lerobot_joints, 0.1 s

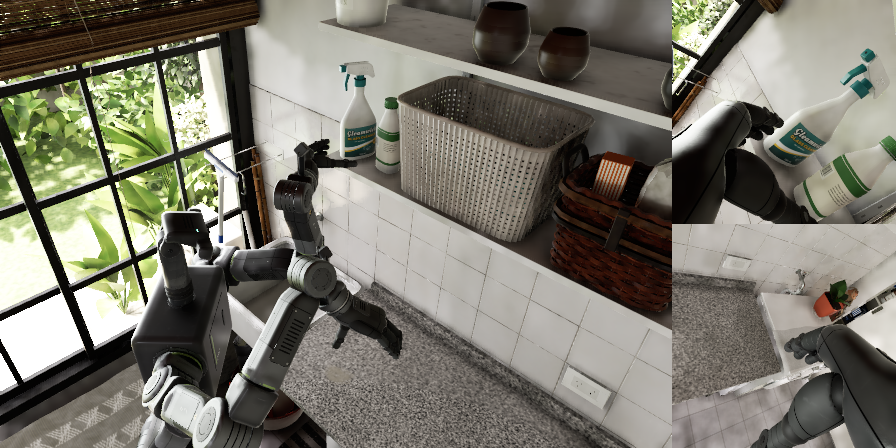R joints 132 42 -80 84 -87 104 -137, 443 -229 608, 0 0 -100, 100 0 0, 96, tips 15 -12 123, 21 106 124, 4 106 125, -13 107 122, -28 104 102. L joints 106 -17 -19 77 95 115 -97, 382 205 817, 81 59 -9, 58 -81 -5, 96, tips 15 12 123, 21 -106 124, 4 -107 126, -12 -107 122, -27 -101 104. Torso joints 391. Camera 391 -943 1412, -1 82 -58, 100 1 0
{"right_j1.pos": 132.3, "right_j2.pos": 41.6, "right_j3.pos": -80.1, "right_j4.pos": 83.8, "right_j5.pos": -87.4, "right_j6.pos": 103.9, "right_j7.pos": -137.1, "right_grip.pos": 100, "right_thumb_x.pos": 14.9, "right_thumb_y.pos": -11.9, "right_thumb_z.pos": 123.1, "right_index_x.pos": 21.1, "right_index_y.pos": 105.6, "right_index_z.pos": 124.2, "right_middle_x.pos": 3.9, "right_middle_y.pos": 106.2, "right_middle_z.pos": 125.3, "right_ring_x.pos": -12.6, "right_ring_y.pos": 106.7, "right_ring_z.pos": 121.6, "right_little_x.pos": -28.2, "right_little_y.pos": 104.3, "right_little_z.pos": 102.2, "left_j1.pos": 105.9, "left_j2.pos": -16.7, "left_j3.pos": -18.8, "left_j4.pos": 77.3, "left_j5.pos": 95.0, "left_j6.pos": 115.4, "left_j7.pos": -96.7, "left_grip.pos": 100, "left_thumb_x.pos": 15.1, "left_thumb_y.pos": 12.1, "left_thumb_z.pos": 123.0, "left_index_x.pos": 21.4, "left_index_y.pos": -106.0, "left_index_z.pos": 123.9, "left_middle_x.pos": 4.1, "left_middle_y.pos": -106.6, "left_middle_z.pos": 125.6, "left_ring_x.pos": -12.3, "left_ring_y.pos": -106.6, "left_ring_z.pos": 121.8, "left_little_x.pos": -27.3, "left_little_y.pos": -101.3, "left_little_z.pos": 103.9, "t1.pos": 390.7}

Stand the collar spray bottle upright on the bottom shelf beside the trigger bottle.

{"right_j1.pos": 132.4, "right_j2.pos": 41.5, "right_j3.pos": -80.1, "right_j4.pos": 83.6, "right_j5.pos": -87.4, "right_j6.pos": 103.9, "right_j7.pos": -137.2, "right_grip.pos": 100, "right_thumb_x.pos": 14.9, "right_thumb_y.pos": -11.9, "right_thumb_z.pos": 123.1, "right_index_x.pos": 21.1, "right_index_y.pos": 105.6, "right_index_z.pos": 124.3, "right_middle_x.pos": 3.9, "right_middle_y.pos": 106.2, "right_middle_z.pos": 125.3, "right_ring_x.pos": -12.6, "right_ring_y.pos": 106.7, "right_ring_z.pos": 121.6, "right_little_x.pos": -28.2, "right_little_y.pos": 104.3, "right_little_z.pos": 102.2, "left_j1.pos": 106.2, "left_j2.pos": -17.1, "left_j3.pos": -18.8, "left_j4.pos": 77.5, "left_j5.pos": 94.3, "left_j6.pos": 115.6, "left_j7.pos": -97.5, "left_grip.pos": 100, "left_thumb_x.pos": 15.3, "left_thumb_y.pos": 11.9, "left_thumb_z.pos": 123.6, "left_index_x.pos": 21.5, "left_index_y.pos": -106.3, "left_index_z.pos": 124.6, "left_middle_x.pos": 4.1, "left_middle_y.pos": -106.7, "left_middle_z.pos": 125.6, "left_ring_x.pos": -12.3, "left_ring_y.pos": -107.0, "left_ring_z.pos": 121.8, "left_little_x.pos": -28.0, "left_little_y.pos": -104.2, "left_little_z.pos": 102.1, "t1.pos": 390.4}
